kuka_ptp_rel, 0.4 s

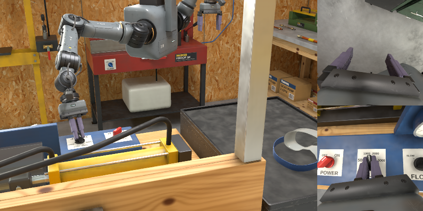R joints 62 124 -89 80 -33 19 -83, 174 -879 968, 47 -33 -82, -58 -82 0, 12. L joints 153 16 -105 113 -61 56 -25, 320 6 1210, 0 -5 -100, -64 -76 4, 94. Torso joints 438. Base. Camera 1020 -1823 1581, -45 81 -38, 88 47 -2

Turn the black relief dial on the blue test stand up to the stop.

R: PTP_REL {A1 0.71, A2 0.27, A3 2.49, A4 5.88, A5 -5.19, A6 -14.29, A7 16.08}
R: GRIP(0.0)
